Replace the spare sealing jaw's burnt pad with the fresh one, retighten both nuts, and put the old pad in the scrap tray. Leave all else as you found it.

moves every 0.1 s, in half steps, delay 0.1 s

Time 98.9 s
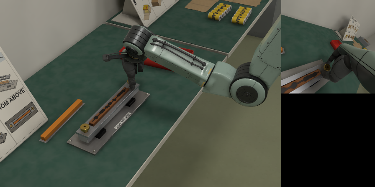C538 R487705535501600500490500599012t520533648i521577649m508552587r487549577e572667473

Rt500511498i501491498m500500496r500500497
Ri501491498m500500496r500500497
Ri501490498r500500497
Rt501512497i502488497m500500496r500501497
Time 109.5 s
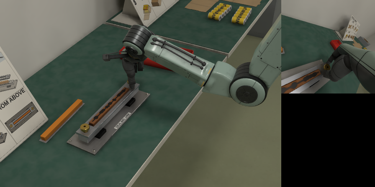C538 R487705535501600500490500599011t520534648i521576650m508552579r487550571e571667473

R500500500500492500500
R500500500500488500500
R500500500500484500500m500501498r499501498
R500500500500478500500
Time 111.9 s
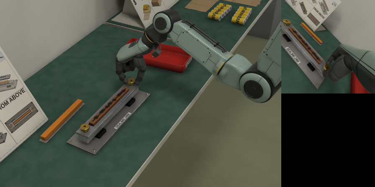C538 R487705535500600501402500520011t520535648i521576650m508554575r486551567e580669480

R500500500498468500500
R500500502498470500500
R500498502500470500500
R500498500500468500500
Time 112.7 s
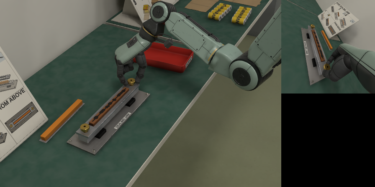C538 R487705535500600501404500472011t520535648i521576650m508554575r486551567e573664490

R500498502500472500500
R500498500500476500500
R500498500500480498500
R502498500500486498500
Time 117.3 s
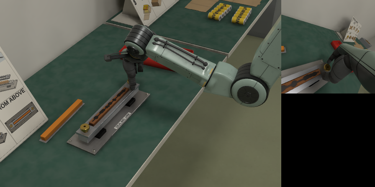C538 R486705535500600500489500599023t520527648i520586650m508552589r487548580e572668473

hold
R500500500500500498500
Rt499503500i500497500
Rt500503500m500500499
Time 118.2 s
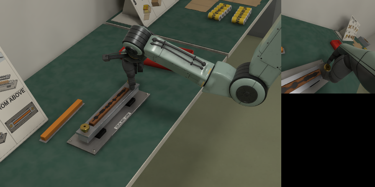C538 R487705535501600500490500599019t520530648i520583650m508552590r486548579e571667473

Rt500503500i500496500m500500499r500500499
Rt500499500i500501500m500501500r501500500
Rt500500501i500499500m500501500
Rm500500501r500500501
Ri500500501
Rt500503500i500497500
Rt500507500i500494500
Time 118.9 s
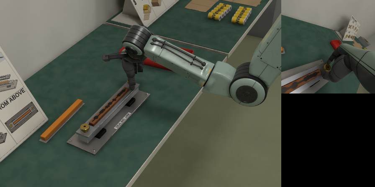C538 R487705535501600500490500599020t519529649i520583650m508552590r487548580e571667473

hold
Rt500505500i501495500
Rt500501500i500499500
Rt501506498i501494498m500500499r500500499
Rt501512497i502489497m500500496r500500496
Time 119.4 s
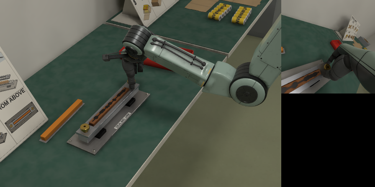C538 R487705535501600500490500599012t519534649i521578650m508552590r486548580e571667473

Rt501517495i502485496
Rm500500496r500500496
Rt501514496i502488497m500500496r500500497
Rt501509498i501492498m500500496r500500497
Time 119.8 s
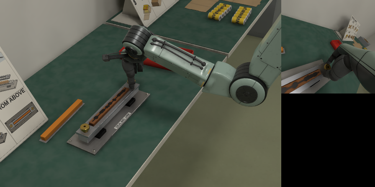C538 R486705535501600500490500599010t520535649i521576650m508553585r486549575e571667473

Rt501507499i501494499m500500496r500501497
Rm500500496r500501497
R500500502500496500500t500507498m500500496r500501497
R500502502500492500500m500500497r500501497
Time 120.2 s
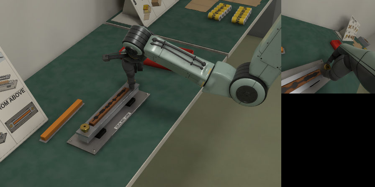C538 R486705535501600500488500599011t520534649i521576650m508553579r486550571e572667473

R500502500500488500500t500509498m500501497
R500500500500484500500t501511498i501493498r500501498
R500500500500480500500t501512497i501491497r500501498
R502502500500476500500t501513497i501489497
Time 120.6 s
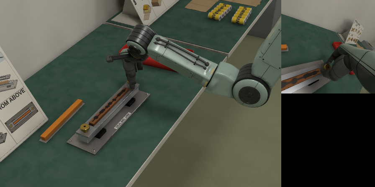C538 R486705535501600501477500597011t520535649i521576650m508554577r486551568e574668473

R502502500500472502500t500511497i501491497m500500499
R502500500500468500500t500513497i502489497
R500500502500468500500t500514496i502488496
R500500502498468500500t500515496i502485496
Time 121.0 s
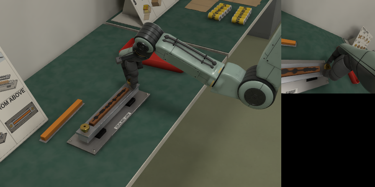C538 R487705535501600501455500589011t521535649i521576650m508554576r486551567e578670472

R500500502500468500500i502486496
R502500502500468502500
R502500502500468502500
R500500502500468500500
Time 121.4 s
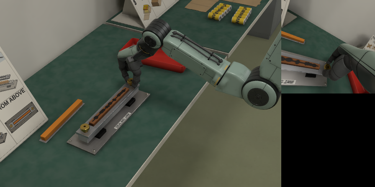C538 R487705535500600501435500576010t521535649i521576650m508554576r486551567e581670473

R500500502500468500500
R500500502500468500500
R502500502500468500500
R500500502498468500500
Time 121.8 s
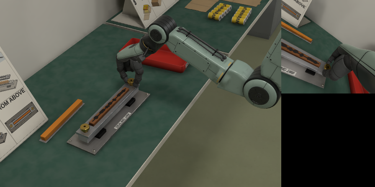C538 R487705535501600501418500557010t521535649i521576650m508554576r486551567e582670474

R500500502498468500500
R502500502500468500500
R502498502500468500500
R500498502498468500500t498515495
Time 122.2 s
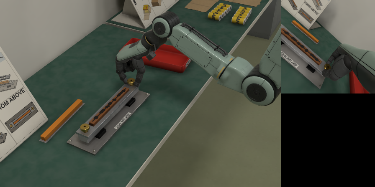C538 R487705535501600501407500536010t521535649i521576650m508554576r486551567e582670477

R500500504498468500500
R500498502500468500500
R500498502500468500500
R500498504498468500500
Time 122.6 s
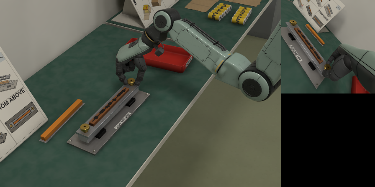C538 R487705535501600501401500512010t520535648i521576650m508554576r486551567e580668481

R500498504498468500500
R500498504500468500500
R500498502500468500500
R500498504500468500500
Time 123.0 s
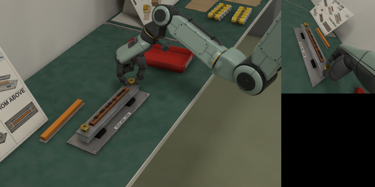C538 R487705535500600501401500487010t520535648i521576650m508554576r486551567e577666486

R500498504500468500500
R498496504498468500500
R498496504498470498500
R498496504500472498500
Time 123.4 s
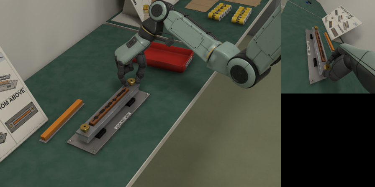C538 R487705535500600500407500464011t520535648i521576650m508554576r486551567e573663491

R500494504500476500500
R500494504500480500500
R498494502500484500500
R498494502500488500500
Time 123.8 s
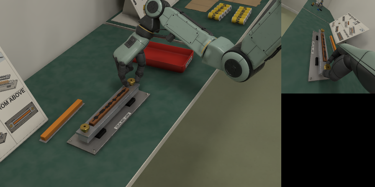C538 R487705535500600500414500450011t520535648i521576650m508554576r486551567e570661494

hold
R498494502500498500500
hold
hold
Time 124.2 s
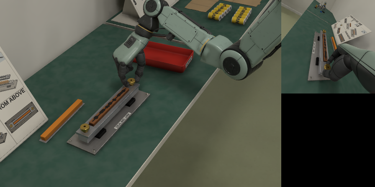C538 R487705535500600500415500447010t520535648i521576650m508554576r486551567e569661495

hold
R500500500
hold
hold
hold
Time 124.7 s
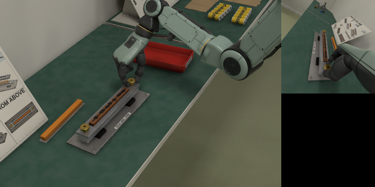C538 R487705535500600500415500447010t520535648i521576650m508554576r486551567e569661495

hold
R500500500
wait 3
Rt500509498i501491498
Rt500502500i500499500
Rt500499500i500501500
hold
Rt500499500i500501500
Ri500501500
Rt500496500i500504500
Rt500493500i499509500m500499506r500498505
Rt500494500i498510500m500499507r500499506
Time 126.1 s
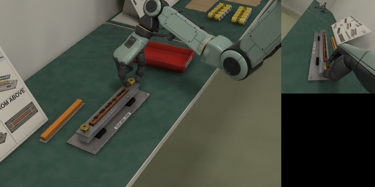C538 R487705535500600500415500447015t519531649i521578650m508554576r486551567e569661495

Ri498511500m500501508r500499506
Ri498511501m500500503r500499507
Ri498512501m500500503r500499506
R496498498500502500500i498512501m499500503r500499505
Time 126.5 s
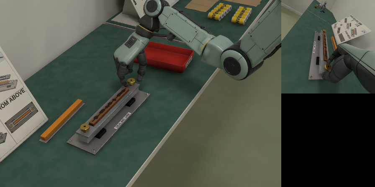C538 R488705535500600500415501447022t519527649i520582649m508553584r487549576e570661495

R494496500500510500500i498512501
R494494500500520500500m500500503
R500496498500530500500i500501501
R502498500500540500500i501494500m500500502
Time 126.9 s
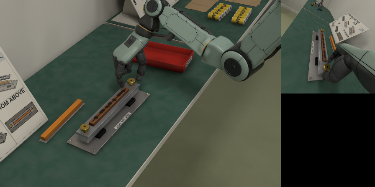C538 R487704535501600500410501457028t519527649i519593650m508553587r487548580e572663492

R502500500500550500500i501493500m500500502
R500498500502556500500
R498498498502558502500i500497500
R498500498502558502500
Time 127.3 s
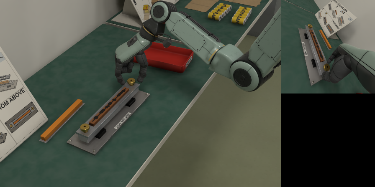C538 R487704535501600500400501495024t519526649i520587650m508553589r487548580e578667484

R500500500502558500500
R500500500502558500500
R500502500500558500500
R500502500500558500500
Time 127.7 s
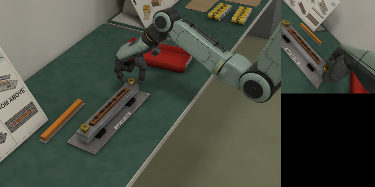C538 R487704535500600500408500539024t519526649i520586650m508553589r487548580e582670477

R500502498502558500500
R498500498502558500500
R498500500502556498500
R498502500502556498500
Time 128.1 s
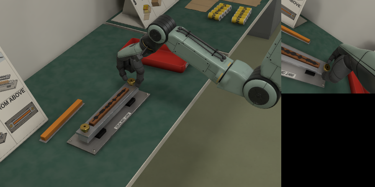C538 R487704535500600500434500575024t519526649i520586650m508553589r487548580e581670473

R498502500500558500500
R500502500500556500500
R500502500500548498500
R500502500500538498500
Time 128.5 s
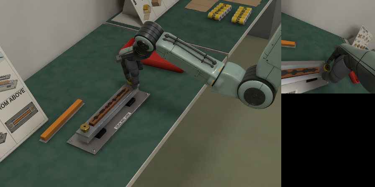C538 R487705535500600500471500596024t519526649i520586650m508553589r487548580e575669473

R500502500500528498500
R498502500500518498500
hold
hold
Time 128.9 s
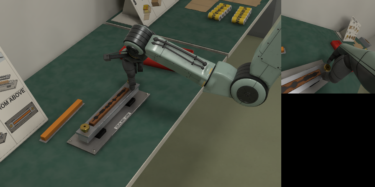C538 R486705535500600500489500599024t519526649i520586650m508553589r487548580e571667473

R502498500500500500500
Rt500502500i500497500
R500500500t500503500
Rt500501500i500499500
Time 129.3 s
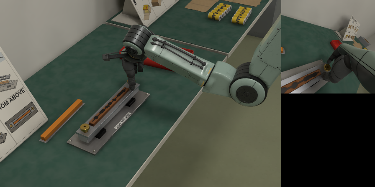C538 R487705535501600500490500599022t519527649i520585650m508553589r487548580e571667473

Rt500501500i500498500
Rt500505499i501494499m500500499r500500499
Rt500502500i500497500m499500500r500500501
Rt500505500i501495500r500500501
Rt500506500m500500501r500500501
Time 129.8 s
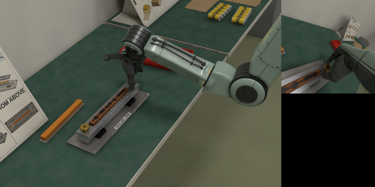C538 R486705535501600500489500599016t520531648i520580650m508552589r487548580e571667473

Rt500509500i501495500
Rt500499500i500495500
Rt500502499i500497499r500500499
Rt501508498i501492498m500500497r500500497
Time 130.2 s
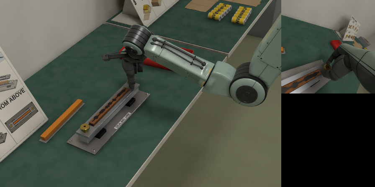C538 R486705535501600500489500599012t520533649i521577650m508552590r487548580e571667473

Rt501515496i502487496m500499496r500500496
Rt501516496i502486496
Rt501516496i502486496m500500496r500500496
Rm500500496
R502500500500496500500m500500496r500500497
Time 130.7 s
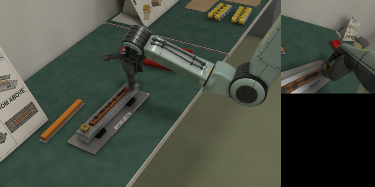C538 R486705535501600500489500599010t520535648i521576650m508552585r487548575e571667473

R502500500500490500500m500500496r500501497
R502500500500484500500
R502500500500482500500m500500496r500501497
R500500500500478500500
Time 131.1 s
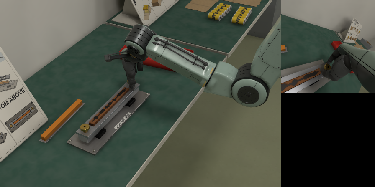C538 R486705535501600500481500598010t520535649i521576650m508552580r487549571e574668473

R500500502500472500500m500501497r500501497
R502500500500470500500
R502500500500468500500
R500500502500468502500m500501499r500501499
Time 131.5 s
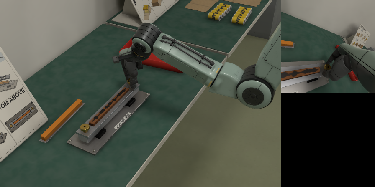C538 R487705535501600501461500592010t520536649i521576650m508553577r486550568e578669472

R500500502500468502500
R502500502500468500500
R500500502500468500500
R500500502500468500500
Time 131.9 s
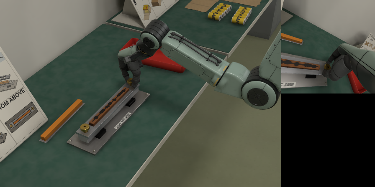C538 R487705535501600501439500579011t521535649i521576650m508554576r486551568e581670473

R500500500498468500500
R500500502498468502500
R500500502500468502500
R500500502500468500500
